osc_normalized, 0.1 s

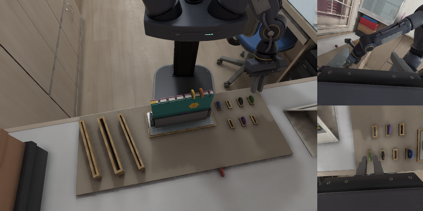R 450 218 90, 34 7 -94, 22 -98 0, 16. L 294 341 338, 48 -88 -7, -83 -47 31, 110. Camera 887 -114 684, -52 -5 -85, -3 100 -4

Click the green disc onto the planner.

[-0.001, 0.000, -0.032, 0.000, 0.000, 0.000, 0.72, 0.000, 0.000, 0.000, 0.000, 0.000, 0.000, -1.00]
